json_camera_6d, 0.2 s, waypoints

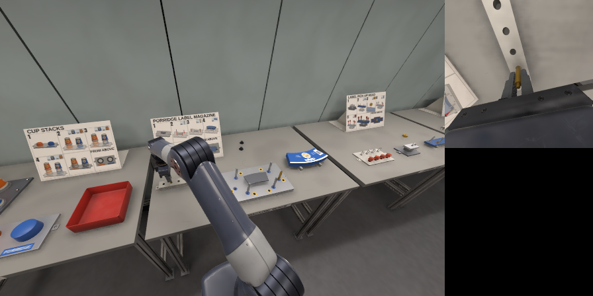R -287 164 798, 0 78 63, 24 61 -75, 11. Base. Head -14 39. Camera 1553, 0 -78 -63
{"arm": {"position": [-0.287, 0.164, 0.798], "rotation": [0.970, -0.152, 0.188, 0.241, 0.613, -0.753], "gripper": 0.011}, "base": [0.000, 0.000, 0.000], "head": [-0.250, 0.680]}

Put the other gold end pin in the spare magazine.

{"arm": {"position": [-0.286, 0.160, 0.795], "rotation": [0.970, -0.151, 0.188, 0.241, 0.613, -0.752], "gripper": 0.000}, "base": [0.000, 0.000, -0.001], "head": [-0.250, 0.680]}
